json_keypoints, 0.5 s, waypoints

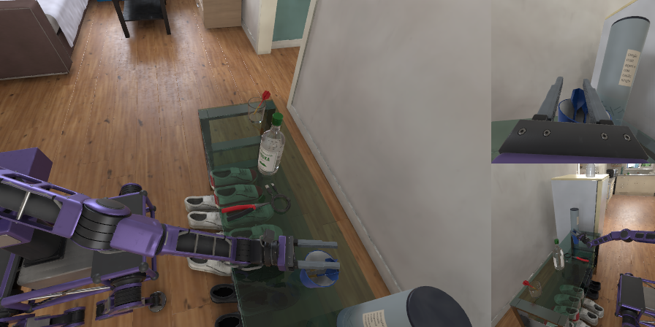R 835 -330 154, 89 -35 30, -40 -91 9, 40. Camera 554 -433 753, 19 57 -80, 97 -25 4
{"arm": {"points": [728.4, -287.8, 118.2, 846.7, -303.0, 151.1, 822.8, -357.9, 156.8]}}

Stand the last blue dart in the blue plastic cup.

{"arm": {"points": [678.6, -267.4, 151.0, 799.8, -275.8, 183.3, 769.9, -344.3, 190.3]}}
